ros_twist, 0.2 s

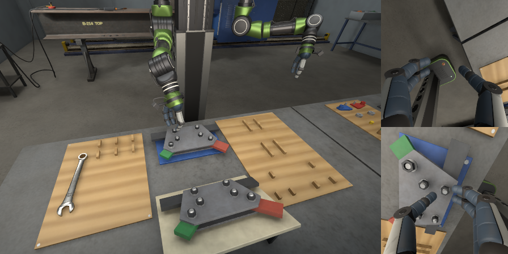R 520 -269 75, 2 -1 -100, -93 -37 -1, 29, tips 0 -24 146, 12 22 146, -12 22 147. L 349 452 164, -1 0 -100, 83 -56 0, 55, tips 0 37 146, 12 -35 146, -12 -36 146. Base. Camera 1085 -387 537, -73 25 -63, 29 96 4

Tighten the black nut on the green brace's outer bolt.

right_twist: {linear: {x: 0.012, y: -0.003, z: 0.011}, angular: {x: -0.03, y: 0.01, z: 1.34}}
right_gripper: {position: 0.029}
right_thumb: {thumb_x: 0.000, thumb_y: 0.000, thumb_z: 0.000}
right_index: {index_x: 0.000, index_y: 0.000, index_z: 0.000}
right_middle: {middle_x: 0.000, middle_y: 0.000, middle_z: 0.000}
left_twist: {linear: {x: 0.000, y: 0.000, z: 0.000}, angular: {x: 0.00, y: 0.00, z: 0.00}}
left_gripper: {position: 0.055}
left_thumb: {thumb_x: 0.000, thumb_y: 0.000, thumb_z: 0.000}
left_index: {index_x: 0.000, index_y: 0.000, index_z: 0.000}
left_middle: {middle_x: 0.000, middle_y: 0.000, middle_z: 0.000}
cmd_vel: {linear: {x: 0.000, y: 0.000}, angular: {z: 0.00}}
